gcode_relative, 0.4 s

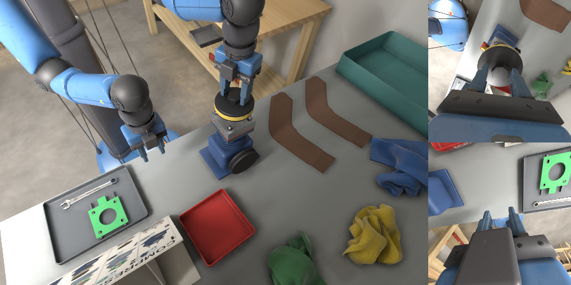R 491 -224 1011, 0 0 -100, -45 -89 0, 40. L 638 -36 1149, 0 0 -100, 100 -9 0, 48. Base. Camera 827 -452 1589, -29 49 -82, 86 51 0

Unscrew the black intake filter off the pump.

T2 G91 G1 X-0.3 Y0.0 Z0.2 A0.0 B0.3 C0.8 S0.0
